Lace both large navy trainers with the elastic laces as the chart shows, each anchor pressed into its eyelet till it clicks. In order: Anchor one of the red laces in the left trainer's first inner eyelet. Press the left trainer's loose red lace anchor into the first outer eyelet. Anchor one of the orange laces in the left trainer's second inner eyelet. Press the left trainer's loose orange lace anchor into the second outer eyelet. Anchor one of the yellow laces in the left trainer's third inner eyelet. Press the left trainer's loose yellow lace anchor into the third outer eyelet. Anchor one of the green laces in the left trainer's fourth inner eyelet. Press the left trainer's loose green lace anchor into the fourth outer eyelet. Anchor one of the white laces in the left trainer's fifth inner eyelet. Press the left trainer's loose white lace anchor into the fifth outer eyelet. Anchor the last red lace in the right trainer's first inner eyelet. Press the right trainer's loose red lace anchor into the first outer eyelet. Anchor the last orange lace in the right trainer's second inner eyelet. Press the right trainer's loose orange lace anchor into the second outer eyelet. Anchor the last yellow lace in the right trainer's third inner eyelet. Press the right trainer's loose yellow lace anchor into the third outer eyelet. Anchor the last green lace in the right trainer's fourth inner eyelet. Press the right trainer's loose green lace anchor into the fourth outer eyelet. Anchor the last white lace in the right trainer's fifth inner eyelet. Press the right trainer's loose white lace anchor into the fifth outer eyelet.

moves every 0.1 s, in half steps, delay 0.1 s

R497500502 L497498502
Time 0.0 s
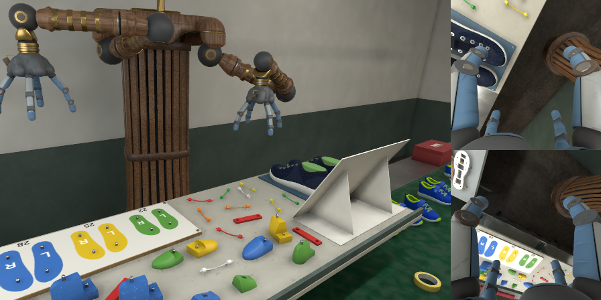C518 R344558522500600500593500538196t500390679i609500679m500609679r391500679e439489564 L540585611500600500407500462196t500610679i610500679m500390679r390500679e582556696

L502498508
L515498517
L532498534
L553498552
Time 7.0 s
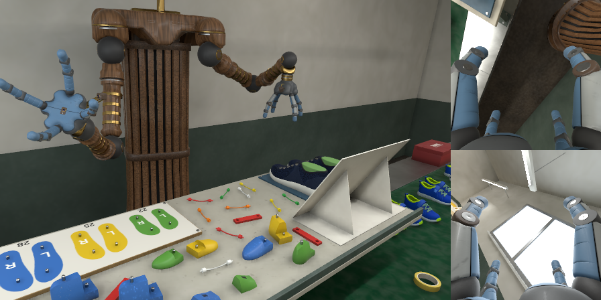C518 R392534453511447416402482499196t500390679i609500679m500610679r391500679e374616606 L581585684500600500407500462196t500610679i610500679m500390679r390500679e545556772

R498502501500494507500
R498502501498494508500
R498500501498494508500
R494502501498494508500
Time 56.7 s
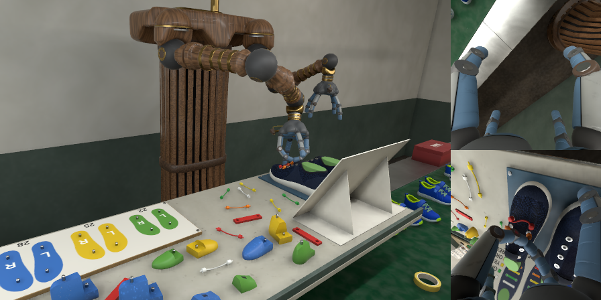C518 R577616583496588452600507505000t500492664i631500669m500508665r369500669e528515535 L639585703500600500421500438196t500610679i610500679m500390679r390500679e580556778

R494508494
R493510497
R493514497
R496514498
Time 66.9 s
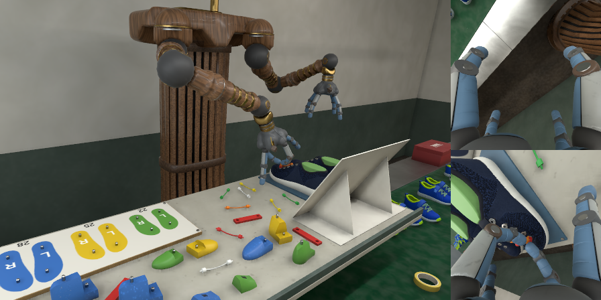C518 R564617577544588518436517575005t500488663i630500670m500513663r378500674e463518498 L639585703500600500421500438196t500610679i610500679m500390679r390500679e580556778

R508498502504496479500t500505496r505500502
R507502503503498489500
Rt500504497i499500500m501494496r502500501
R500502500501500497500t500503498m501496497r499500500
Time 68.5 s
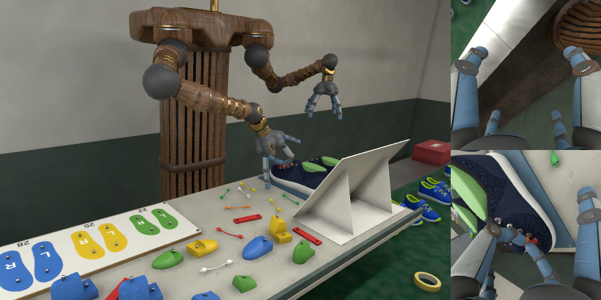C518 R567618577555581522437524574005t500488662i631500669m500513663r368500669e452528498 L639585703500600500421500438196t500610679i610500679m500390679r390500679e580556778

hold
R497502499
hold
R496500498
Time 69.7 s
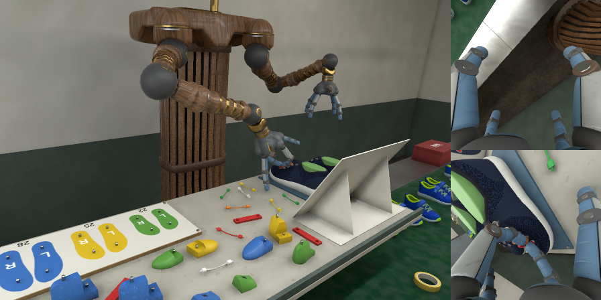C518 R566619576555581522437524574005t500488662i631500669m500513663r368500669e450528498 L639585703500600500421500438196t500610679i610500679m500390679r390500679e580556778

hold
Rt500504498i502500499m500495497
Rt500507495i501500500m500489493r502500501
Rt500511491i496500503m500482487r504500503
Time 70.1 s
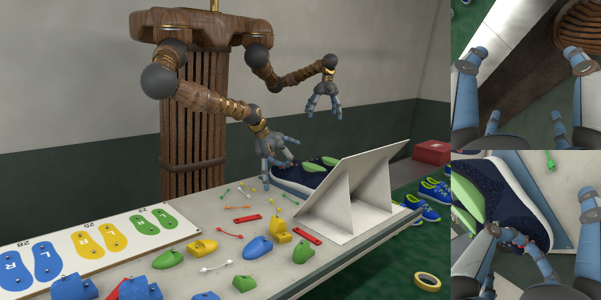C518 R566619576555581522437524574005t500488663i632500668m500513663r368500668e451528498 L639585703500600500421500438196t500610679i610500679m500390679r390500679e580556778

R498502501t500514489i494500504m500479483r507500504
Ri494500504r508500505
R500506500i494500503
R500508500t500514488m500479482r506500503
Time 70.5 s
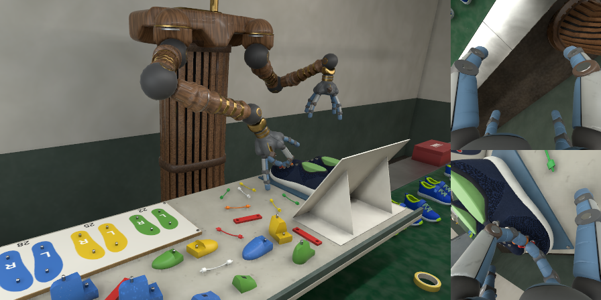C518 R566619576555580522437524574005t500488663i626500672m500513663r375500673e451528498 L639585703500600500421500438196t500610679i610500679m500390679r390500679e580556778

R500510500i496500502
R500510500i495500502r504500502
R503510501i494500503r504500502
R500510500
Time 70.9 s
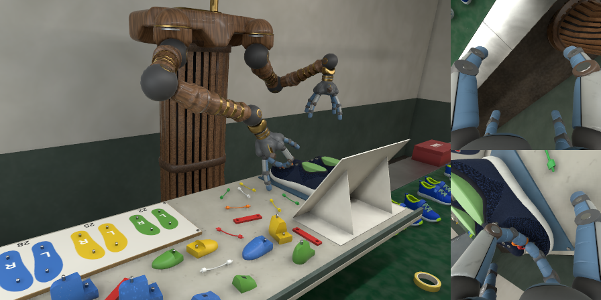C518 R566620576555580522437524574005t500488663i621500675m500513663r380500675e451529498 L639585703500600500421500438196t500610679i610500679m500390679r390500679e580556778

R500510500
hold
hold
R498500501
hold
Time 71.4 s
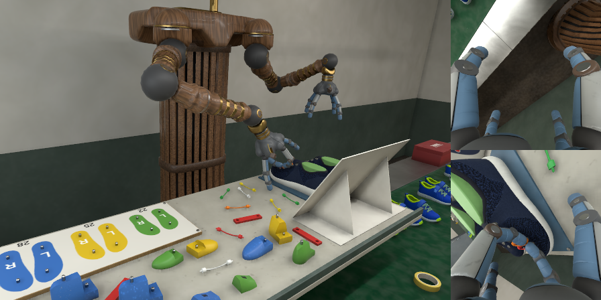C518 R566620576555580521437524573005t500488663i617500677m500513663r383500677e451529498 L639585703500600500421500438196t500610679i610500679m500390679r390500679e580556778

hold
hold
R496498500
hold
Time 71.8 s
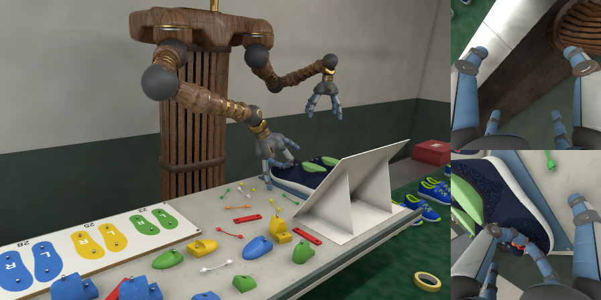C518 R566620576555581521437524574005t500488663i617500677m500513663r383500677e451529498 L639585703500600500421500438196t500610679i610500679m500390679r390500679e580556778

hold
hold
Rt500512490i499500500m500482485r501500500
R498502501t500505496m500492494
R500506500t500499500i501500500m500501500r499500500
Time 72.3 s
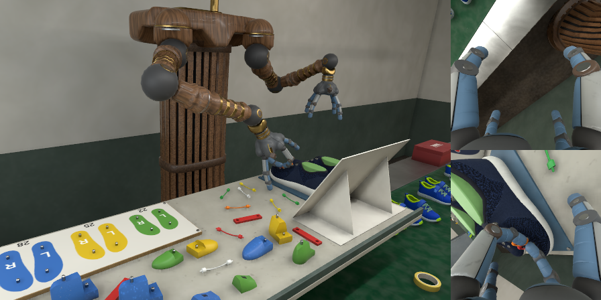C518 R566620576555581522437524574005t500488663i617500677m500513663r383500677e451529498 L639585703500600500421500438196t500610679i610500679m500390679r390500679e580556778

R500508500i501500500r499500500
Rt500498500m500502500
Rt500497500m500503500
R500506500500500500500t500494501i503500498m500506501r498500499
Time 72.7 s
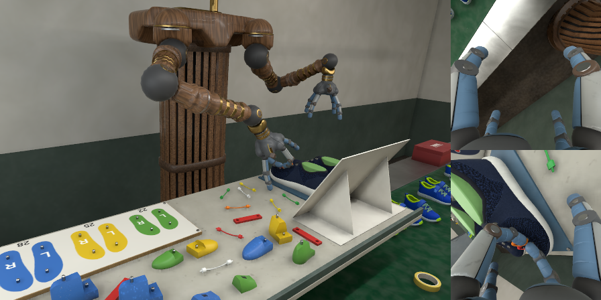C518 R566620576555581521437524574006t500488663i616500677m500513663r383500677e451529498 L639585703500600500421500438196t500610679i610500679m500390679r390500679e580556778

Rt500493501i508500496m500507501r485500492
Rt500492502i523500487m500507502r479500487
Rt500492503i523501486m501507503r480500487
Rt500494503i531501476r486500489
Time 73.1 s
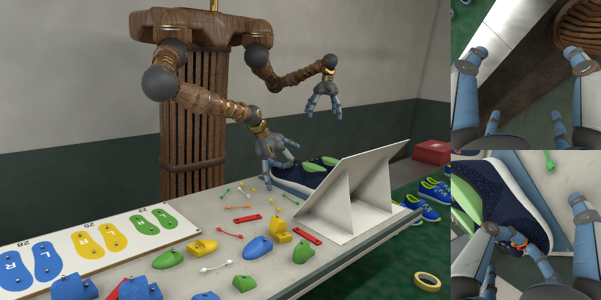C518 R566620575555581520437525574014t500484661i621499675m500516661r370500670e451529498 L639585703500600500421500438196t500610679i610500679m500390679r390500679e580556778

Rt500495503i518501484m501506504r491500493
R499498503i509500492r495500495
R497488502500498500500t500496504r497500497
R497478502500496500500i502500498m501506504
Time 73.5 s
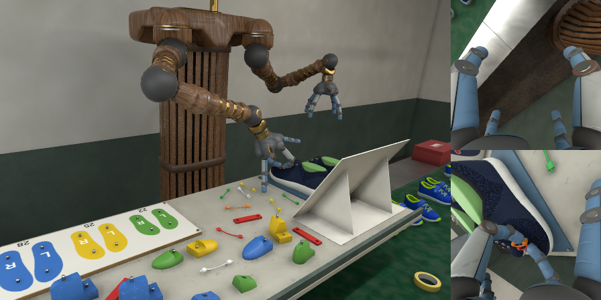C518 R566620575556581521437525574018t500480662i646500658m500518661r356500659e451529498 L639585703500600500421500438196t500610679i610500679m500390679r390500679e580556778

R493476500495492499500t500501501i503500497m500501502
R489476497490490499500t500503498m500497499
R482482490498502504500t500504498m499496498
R475490482507520512500
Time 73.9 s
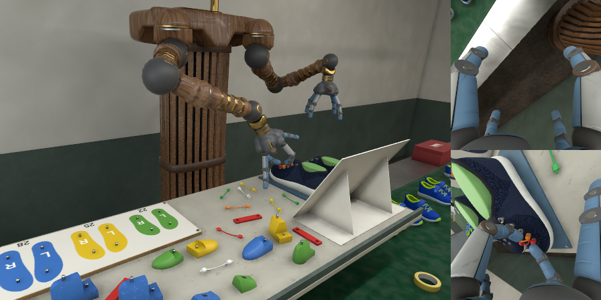C518 R565616575555581520434528569023t500479664i644500659m501522665r355500658e452523497 L639585703500600500421500438196t500610679i610500679m500390679r390500679e580556778

R469494476516538518500m500498499
R466494474521548523500
R465494472523554523500
R467494473524556525500
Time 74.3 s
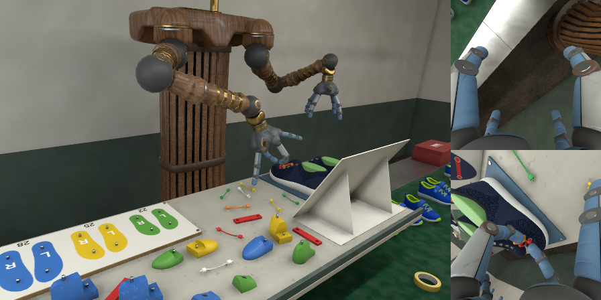C518 R559614570549586516451512586018t500482663i644500660m500519663r355500658e447523497 L639585703500600500421500438196t500610679i610500679m500390679r390500679e580556778

R469494472524556525500
R470496469522556524500
R478504464518556522500
R490510460511558519500
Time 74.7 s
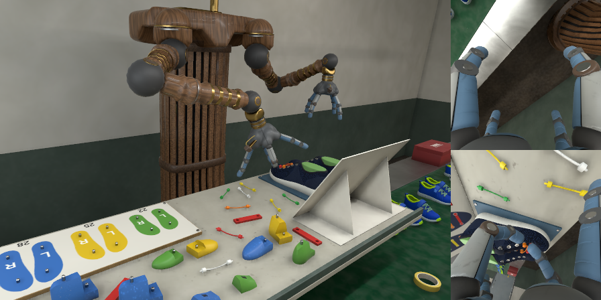C518 R553613565540591514486492599017t500482663i644500660m500518663r355500658e440526497 L639585703500600500421500438196t500610679i610500679m500390679r390500679e580556778

R496516455509560518500e514522503
R500518453507562519500e525518503
R503518454505562520500e529518501
R502518452504562519500e528522504
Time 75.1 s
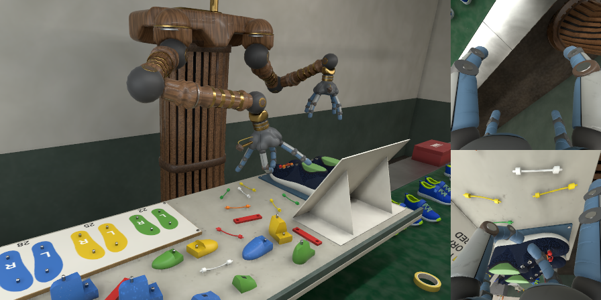C518 R551617554529595505538483591017t500482663i644500660m500518663r355500658e441531498 L639585703500600500421500438196t500610679i610500679m500390679r390500679e580556778

R502518452506562517500e526522505
R500518453506562517500e528516504
R499518452504562519500e530512503
R499518452504560519500
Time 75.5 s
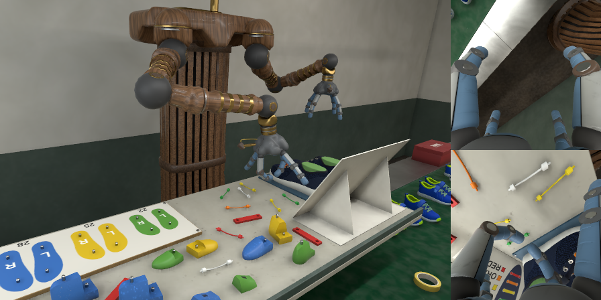C518 R551621543516599499578487562017t500482663i644500660m500518663r355500658e446535499 L639585703500600500421500438196t500610679i610500679m500390679r390500679e580556778

R500520453506556517500
R499524456505552516500
R497530460502538511500
R493538465501520506500
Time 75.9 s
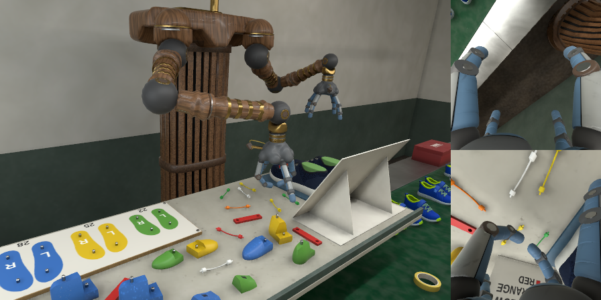C518 R551626533503600500598497522017t500482663i644500660m500518663r355500658e451540500 L639585703500600500421500438196t500610679i610500679m500390679r390500679e580556778

R490532476499508503500
R493522488e501504502
R496510493
hold
